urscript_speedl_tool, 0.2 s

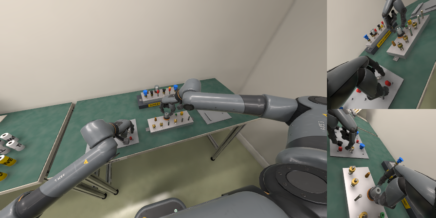R 22 461 438, -3 100 0, -83 -2 56, 15, tips 17 24 123, 25 68 125, 6 45 63, -14 43 56. L -179 492 303, 1 100 4, -15 4 -99, 17, tips 17 -23 124, 26 -70 125, 6 -43 75, -13 -40 66. Base. Head -14 45. Camera 534, 0 71 71, 100 0 0

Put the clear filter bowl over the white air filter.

speedl(in_tool([0.002, -0.003, -0.001, -0.03, -0.06, 1.68]), a=5) # right
rq_move(253) # right
set_thumb([0.000, 0.000, 0.000]) # right
set_index([0.000, 0.000, 0.000]) # right
set_middle([0.000, 0.000, 0.000]) # right
set_ring([0.000, 0.000, 0.000]) # right
speedl(in_tool([0.000, 0.000, 0.000, 0.00, 0.00, 0.00]), a=5) # left
rq_move(210) # left
set_thumb([0.000, 0.000, 0.000]) # left
set_index([0.000, 0.000, 0.000]) # left
set_middle([0.000, 0.000, 0.000]) # left
set_ring([0.000, 0.000, 0.000]) # left
set_base([0.000, 0.000, 0.00])
set_head([0.00, 0.00])
